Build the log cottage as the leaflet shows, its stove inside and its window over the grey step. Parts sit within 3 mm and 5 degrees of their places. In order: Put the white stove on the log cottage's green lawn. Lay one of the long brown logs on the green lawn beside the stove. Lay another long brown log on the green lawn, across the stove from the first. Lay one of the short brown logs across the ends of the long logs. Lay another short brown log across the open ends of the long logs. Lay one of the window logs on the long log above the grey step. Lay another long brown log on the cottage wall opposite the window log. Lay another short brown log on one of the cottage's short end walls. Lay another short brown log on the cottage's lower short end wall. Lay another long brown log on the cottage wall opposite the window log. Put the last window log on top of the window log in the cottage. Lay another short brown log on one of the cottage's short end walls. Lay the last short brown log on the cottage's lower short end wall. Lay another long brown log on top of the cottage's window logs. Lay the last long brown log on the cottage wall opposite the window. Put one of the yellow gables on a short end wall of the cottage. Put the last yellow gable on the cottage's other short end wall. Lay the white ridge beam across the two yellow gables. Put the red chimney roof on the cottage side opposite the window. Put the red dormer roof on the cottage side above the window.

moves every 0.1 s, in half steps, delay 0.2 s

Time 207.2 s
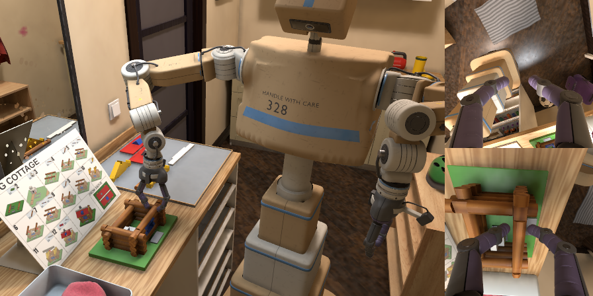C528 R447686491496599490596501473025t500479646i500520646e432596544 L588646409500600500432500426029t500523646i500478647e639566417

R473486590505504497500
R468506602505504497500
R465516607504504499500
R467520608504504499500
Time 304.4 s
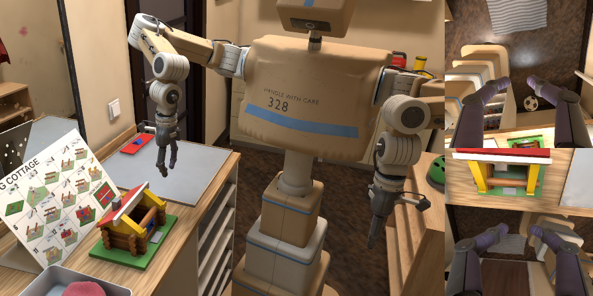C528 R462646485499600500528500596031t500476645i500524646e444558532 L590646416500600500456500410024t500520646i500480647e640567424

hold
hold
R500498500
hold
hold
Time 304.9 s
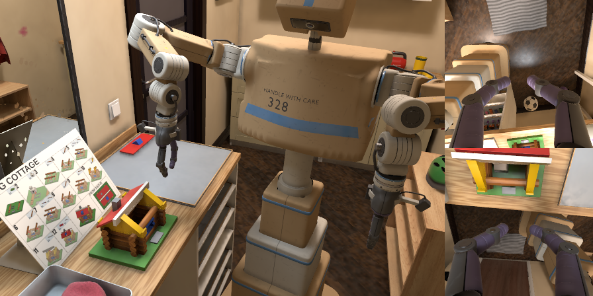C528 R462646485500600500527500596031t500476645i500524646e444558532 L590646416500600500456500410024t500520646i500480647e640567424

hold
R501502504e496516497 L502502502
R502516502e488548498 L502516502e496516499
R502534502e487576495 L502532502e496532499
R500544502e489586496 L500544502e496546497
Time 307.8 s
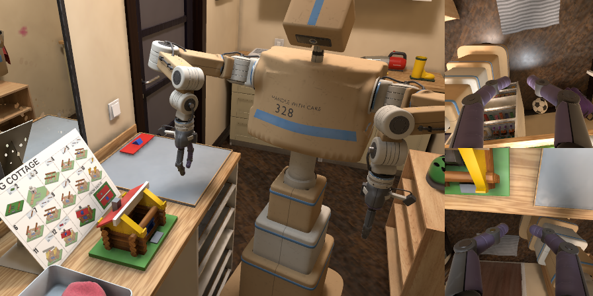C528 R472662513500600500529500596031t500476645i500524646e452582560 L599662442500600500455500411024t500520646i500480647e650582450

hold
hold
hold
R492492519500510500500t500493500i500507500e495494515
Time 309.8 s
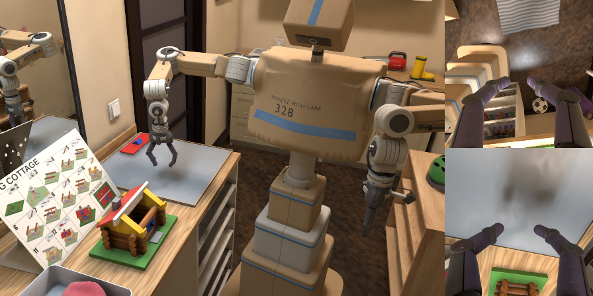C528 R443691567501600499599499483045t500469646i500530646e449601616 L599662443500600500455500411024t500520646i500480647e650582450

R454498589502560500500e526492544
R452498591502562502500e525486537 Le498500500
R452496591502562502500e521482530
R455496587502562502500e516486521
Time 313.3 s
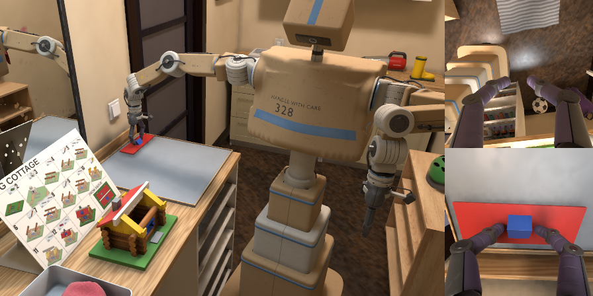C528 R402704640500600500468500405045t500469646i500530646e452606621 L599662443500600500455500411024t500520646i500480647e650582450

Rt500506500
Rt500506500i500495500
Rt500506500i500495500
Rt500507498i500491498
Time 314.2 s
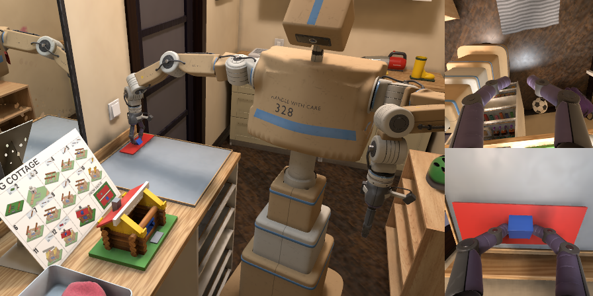C528 R402704640500600500468500405029t500479645i500525646e452606621 L599662443500600500455500411024t500520646i500480647e650582450

hold
R502488500
R502480500
R502468500
R504462501
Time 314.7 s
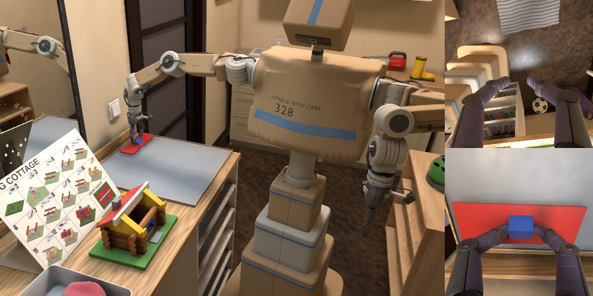C528 R402703640500600500468500405029t500480645i500525646e452606621 L599662443500600500455500411024t500520646i500480647e650582450

R506472499
hold
hold
hold
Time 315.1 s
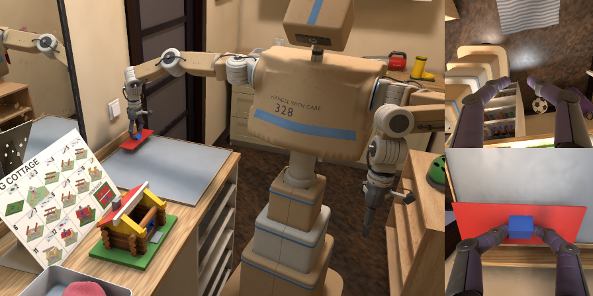C528 R402697640499600500468500405029t500480645i500525646e452604622 L599662443500600500455500411024t500520646i500480647e650582450

R508482489
R518470471
R538470440498500498500
R553472414
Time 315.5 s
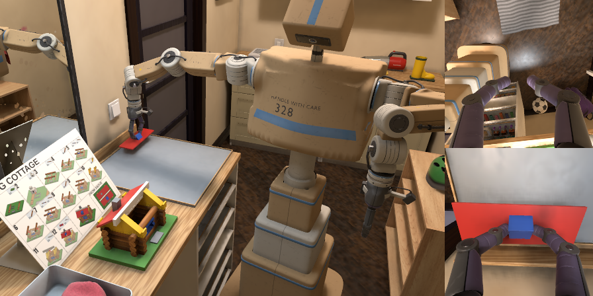C528 R403696639500600500468500405029t500480645i500525646e453604623 L599662443500600500455500411024t500520646i500480647e650582450

R558480401
R559488395500500500500e516484521
R561496392
R563498392
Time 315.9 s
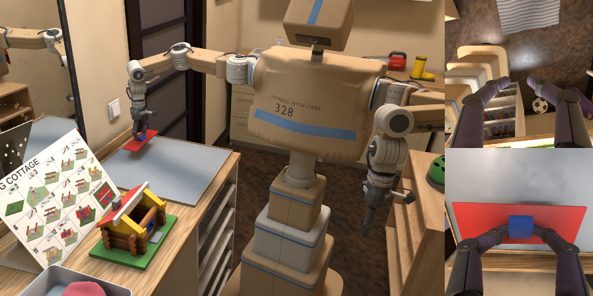C528 R412691623500600501468500405029t500480645i500525646e460600634 L599662443500600500455500411024t500520646i500480647e650582450

R561498394
R561498394t500532484i500450469
R563498394
R563498392
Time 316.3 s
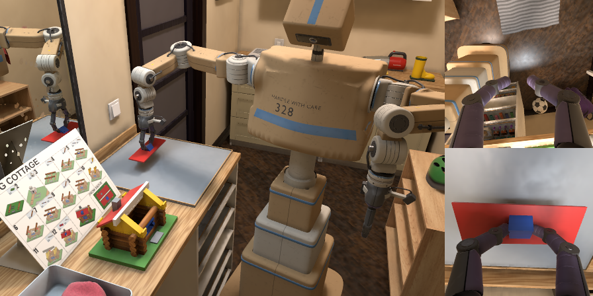C528 R424690600499600501468501405029t500480645i500525646e459599633 L599662443500600500455500411024t500520646i500480647e650582450

R563496394
R560492397
R561484396
R561476396
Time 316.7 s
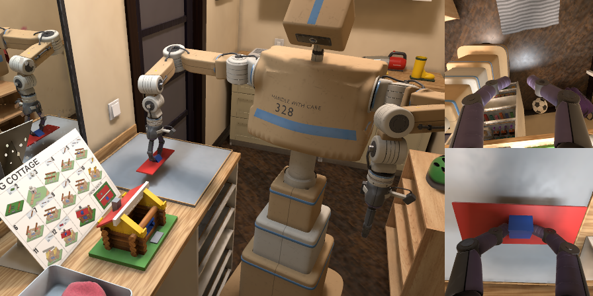C528 R437690577499600501468501405029t500480645i500525646e452601622 L599662443500600500455500411024t500520646i500480647e650582450

R558468401e472496403
R557460403e477476398
R557450405e486454393
R554442409e498436394
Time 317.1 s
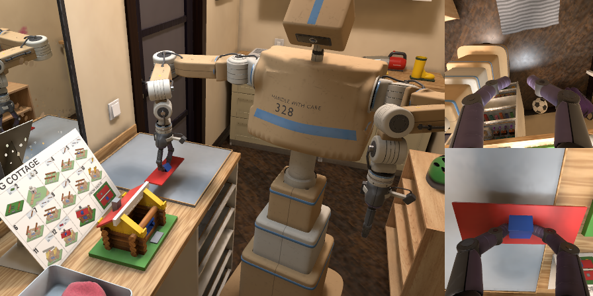C528 R450686554500600500468500405029t500480645i500525646e445602603 L599662443500600500455500411024t500520646i500480647e650581450

R554438409e513422390
R552438410e525416399
R549438412e539418404
R546442419e540440418
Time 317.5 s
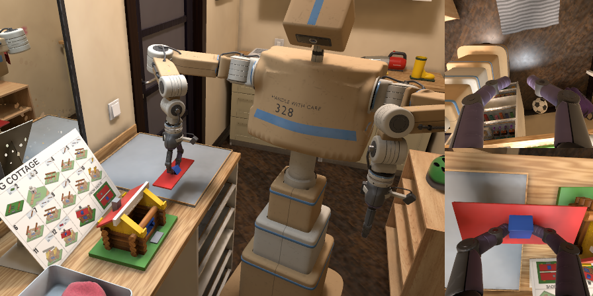C528 R461675533500600501468500405029t500480645i500525646e445589580 L599662443500600500455500411024t500520646i500480647e650582450

R536456438e532466439
R524472462
R512484482
hold
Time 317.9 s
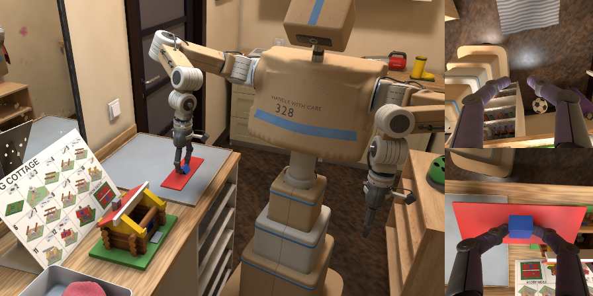C528 R471663516500600501467501405029t500480645i500525646e453575562 L599662442500600500455500411024t500520646i500480647e650582450

hold
hold
hold
hold
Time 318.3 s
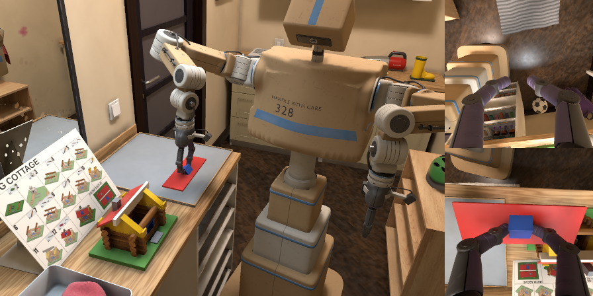C528 R472662513500600500467501405029t500480645i500525646e454574560 L599662443500600500455500411024t500520646i500480647e650582450

R499498504
hold
R499498504
hold
R502498502
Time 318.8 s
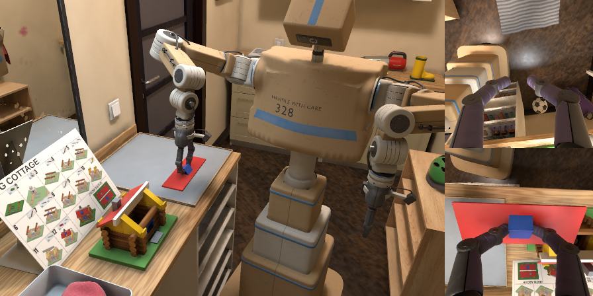C528 R472662513500600500468500405029t500480645i500525646e454574561 L599662442500600500455500411024t500520646i500480647e650582450

hold
B505501500
B515502501
B524503501
B530505501
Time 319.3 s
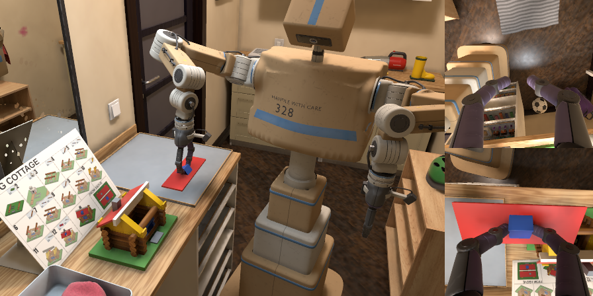C528 R472662512500600500468500405029t500480645i500525646e454574560 L599662442500600499455499411024t500520646i500480647e650582449

B533505501
B532505501
Ri500450468 B527504501
B519503501
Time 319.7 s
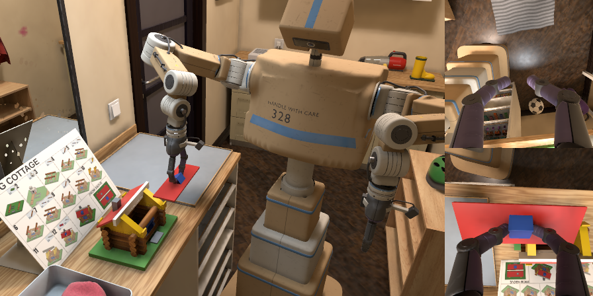C528 R467662498500600501468501405029t500480645i500525646e449574547 L594662428500600500456500410024t500520646i500480647e645582438

hold
hold
hold
hold
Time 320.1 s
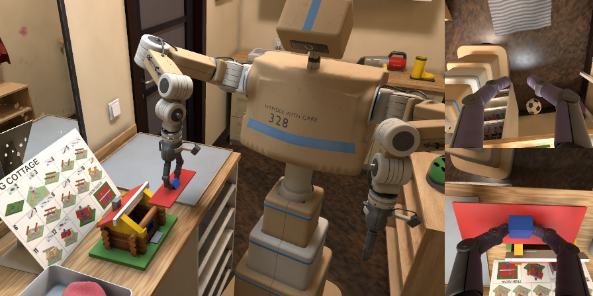C528 R465662492500600501468501405029t500480645i500525646e446574540 L592662422500600500456500410024t500520646i500480647e643582430

hold
hold
hold
hold
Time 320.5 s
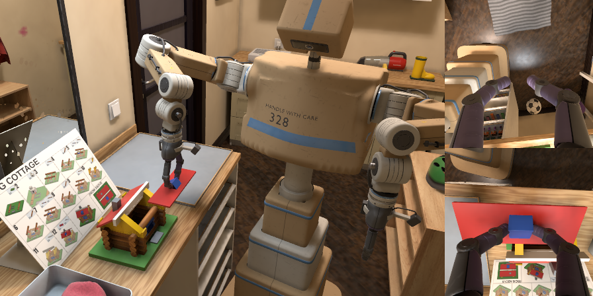C528 R465662492500600500468500405029t500480645i500525646e446574540 L592662422500600500456500410024t500520646i500480647e643582430

R493496497503500507500
R482496486505500515500e526482462
R474504477508498530500e547476436
R466514473513498541500e561488414
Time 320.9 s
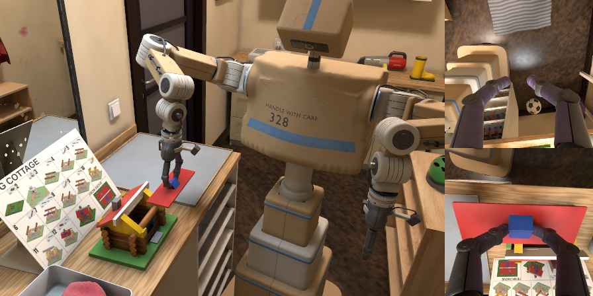C528 R463662492497600502468501405029t500480645i500525646e447574539 L592662422500600500456500410024t500520646i500480647e643582430

R464524473516498546500e569508403
R464528473515498548500e580518401
R466530473515496548500e589528405
R466530475514496545500e588544415
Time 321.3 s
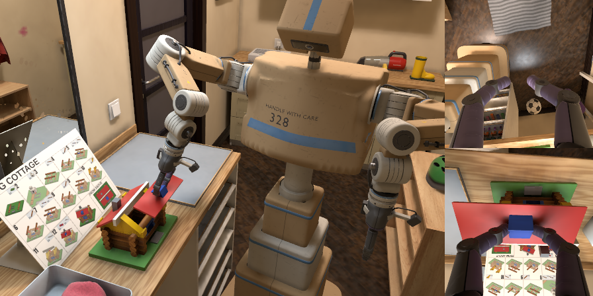C528 R455666486468594511469501405029t500480645i500525646e459571522 L592662422500600500456500410024t500520646i500480647e643582430

R475528481508498530500
R482524488503498515500
R488514498
R495504503500500502500
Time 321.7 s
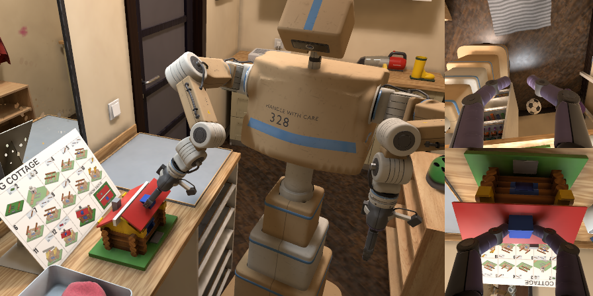C528 R448672480445581519470502404029t500480645i500525646e475579506 L593662422500600500456500410024t500520646i500480647e643582430

hold
hold
R499502504
R499506504
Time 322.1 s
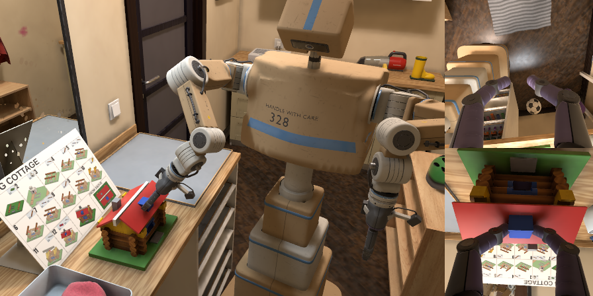C528 R447674480444580519471501404029t500480645i500525646e476581505 L592662422500600500456500410024t500520646i500480647e643582430

R497508504
R497506504
R499504504
R499504504
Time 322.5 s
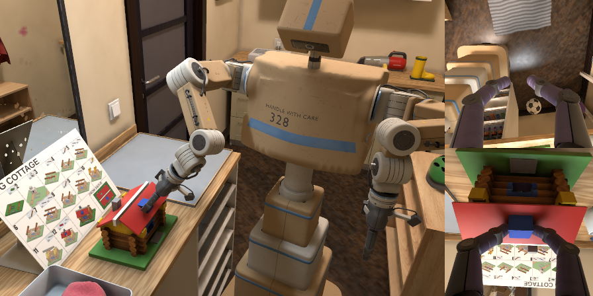C528 R447675480443580519471501404029t500480645i500525646e476583504 L592662422500600500456500410024t500520646i500480647e643582430

R498502502
R498500500
R498500502496498499500
R499502506494496501500
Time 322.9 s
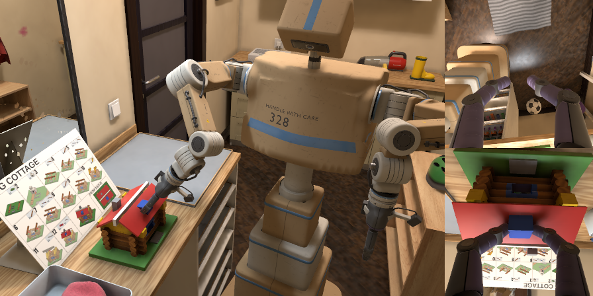C528 R446677480443580519471501404029t500480645i500525646e476584504 L592662422500600500456500410024t500520646i500480647e643582430

R498502508t500531484i500450467
R499500506498498500500
hold
hold
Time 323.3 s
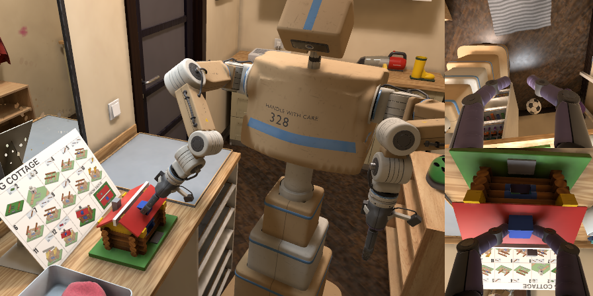C528 R446677480443581515472499404029t500480645i500525646e475583505 L592662422500600500456500410024t500520646i500480647e643582430

Rt500524489i500459478
Rt500509497i500484495
Rt500499500i500501500
Rt500497500i500503500
Rt500496500i500505500
Rt500492500i500506500
Ri500504500
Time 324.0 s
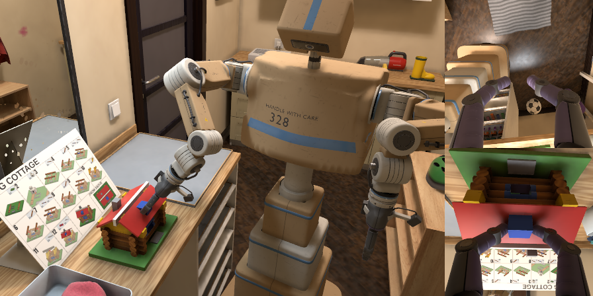C528 R446677480443581515473499404034t500477646i500527646e474583505 L592662422500600500456500410024t500520646i500480647e643582430

Ri500501500
hold
R501494504
R501486504
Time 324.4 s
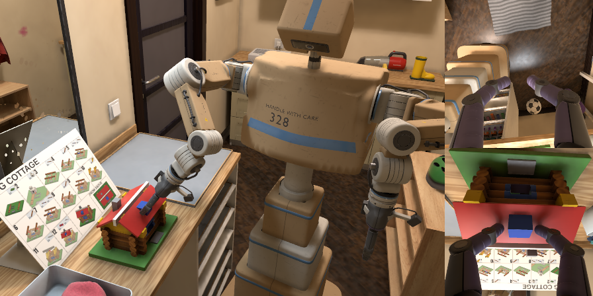C528 R446677480443581515473499404046t500469646i500532646e474583505 L592662422500600500456500410024t500520646i500480647e643582430

R499474504
R499460504
R502436502
R506414501e515440515
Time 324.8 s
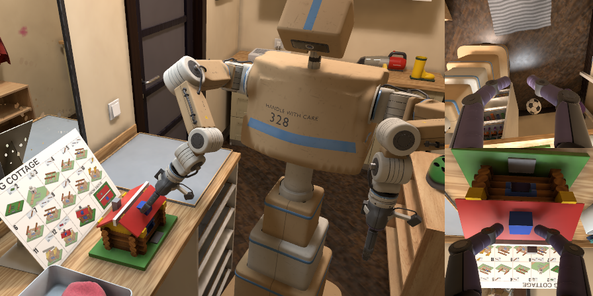C528 R446675480443581515473498404046t500469646i500531646e474581506 L592662422500600500456500410024t500520646i500480647e643582430

R515400499e533426517
R525392497e544426516
R540398493e559432513
R549410491e572440508
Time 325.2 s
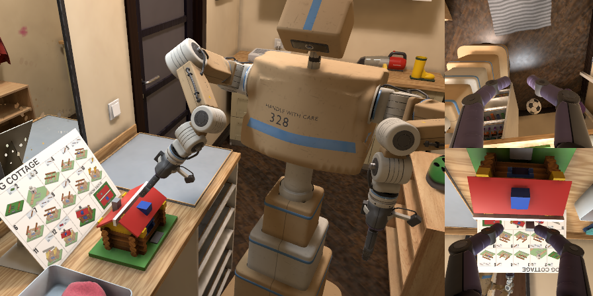C528 R448658480443581514473498404046t500469646i500531646e477568510 L592662422500600500456500410024t500520646i500480647e643582430

R544434492e566458505
R532458494
R515482499
hold
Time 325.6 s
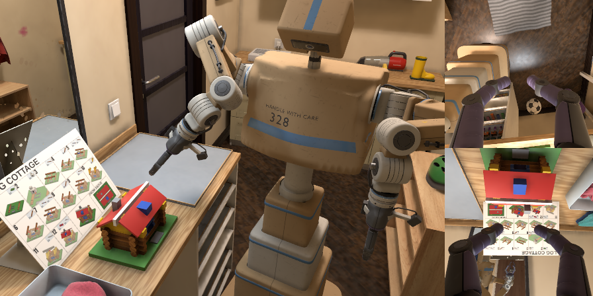C528 R457639478443581514473498404046t500469646i500531646e489554514 L593662422500600500456500410024t500520646i500480647e643582430

hold
hold
hold
hold
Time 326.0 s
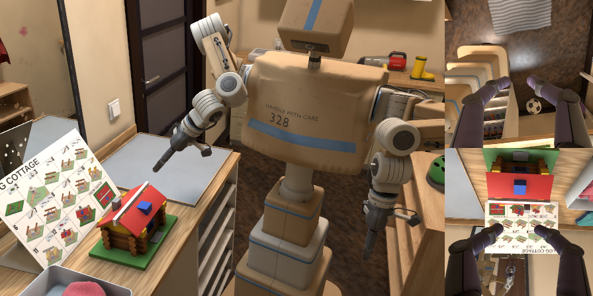C528 R459637477443581515473499404046t500469646i500531646e492553514 L592662422500600500456500410024t500520646i500480647e643582430

hold
hold
hold
hold
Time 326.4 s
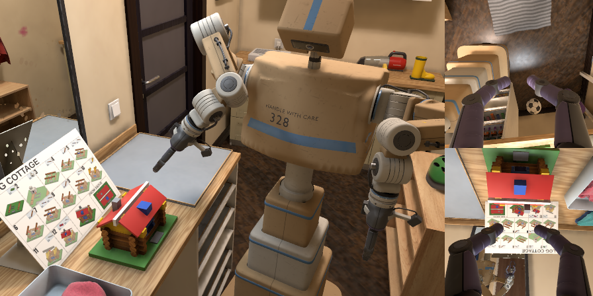C528 R459637477443581515473499404046t500469646i500531646e492553514 L593662422500600500456500410024t500520646i500480647e643582430

hold
hold
hold
hold
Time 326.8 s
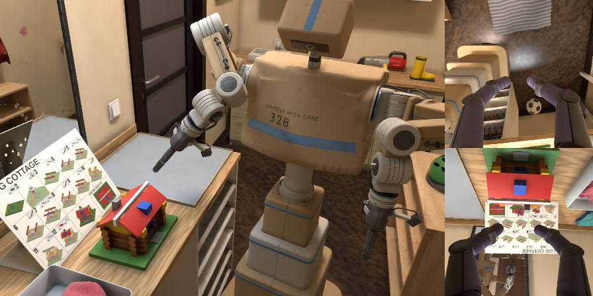C528 R459637477443581515473499404046t500469646i500531646e492553514 L593662422500600500456500410024t500520646i500480647e643582430

done
